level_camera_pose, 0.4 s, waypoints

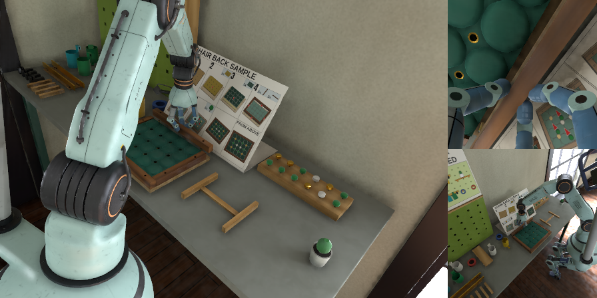R -71 616 958, 2 100 0, 68 -2 74, 18, tips 0 -23 147, 12 9 144, -10 9 145. Base. Camera 678, 7 59 81, 99 -12 0
R482654490502600500568498574018t500500500i500500500m500500500 B500500500

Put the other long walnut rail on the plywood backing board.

R482656490502600501568498574003t500508497i498496499m502494498
